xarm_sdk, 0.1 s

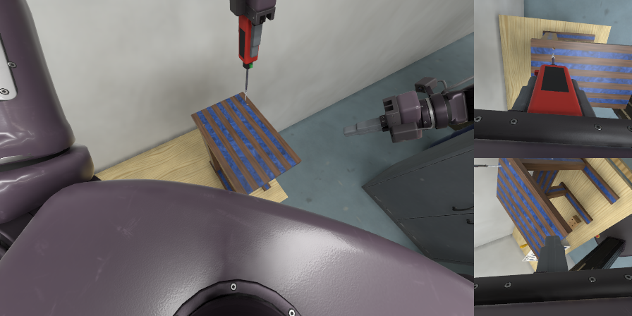R 424 -211 567, 0 71 -71, 0 -71 -71, 0. L 556 96 662, 0 0 -100, -71 -70 0, 42. Base. Camera 116 13 912, 42 11 -90, 25 -97 0
right.set_servo_cartesian([424.3, -211.1, 567.3, -134.9, 0.0, 0.2])
right.set_gripper_position(0)
left.set_servo_cartesian([555.7, 96.3, 661.8, -179.8, -0.1, -45.2])
left.set_gripper_position(323)
base.move(0.0, 0.0, 0.0)

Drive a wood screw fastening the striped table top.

right.set_servo_cartesian([424.1, -211.2, 567.4, -134.9, 0.0, 0.2])
right.set_gripper_position(1)
left.set_servo_cartesian([556.2, 94.4, 660.5, -179.8, -0.1, -45.2])
left.set_gripper_position(247)
